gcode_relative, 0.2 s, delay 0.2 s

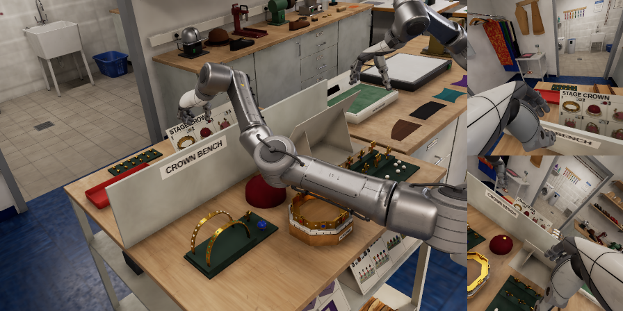R 546 -199 1305, 0 0 -100, 100 0 0, 104, tips 9 -10 133, 25 112 135, 7 113 135, -11 113 131. L 931 210 1243, 25 -35 -90, -82 -57 -1, 38, tips 14 -24 134, 25 -77 135, 6 -78 135, -11 -79 131. Base. Camera -106 896 1797, 68 -53 -50, -66 -74 -11

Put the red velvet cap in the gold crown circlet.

T1 G91 G1 X7.5 Y-0.1 Z-3.2 A0.0 B0.3 C0.0 S103.7
T2 G91 G1 X6.5 Y-0.1 Z-5.6 A0.0 B0.3 C0.0 S37.6
M100 (base) -1.0 -0.3 0.0
